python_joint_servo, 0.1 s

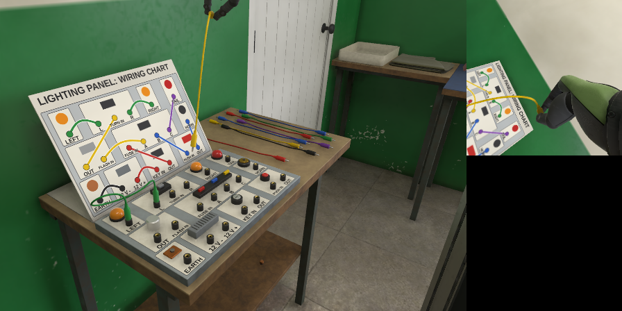R joints -25 90 136 -76 80, 455 -428 1238, 33 -49 -81, 87 -18 46, 0, tips 17 36 124, 16 57 126, 6 45 63, -10 43 56. Torso joints 913. Camera 551 445 1332, -15 -87 -47, -99 16 1
arm.servo_j([-0.439, 1.578, 2.374, -1.327, 1.404])
arm.gripper.move(0.000)
arm.move_thumb(0.017, 0.036, 0.124)
arm.move_index(0.016, 0.057, 0.126)
arm.move_middle(0.006, 0.045, 0.063)
arm.move_ring(-0.010, 0.043, 0.056)
torso.move(0.913)

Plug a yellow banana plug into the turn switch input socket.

arm.servo_j([-0.463, 1.686, 2.332, -1.117, 1.537])
arm.move_thumb(0.020, 0.063, 0.111)
arm.move_index(0.022, 0.027, 0.111)
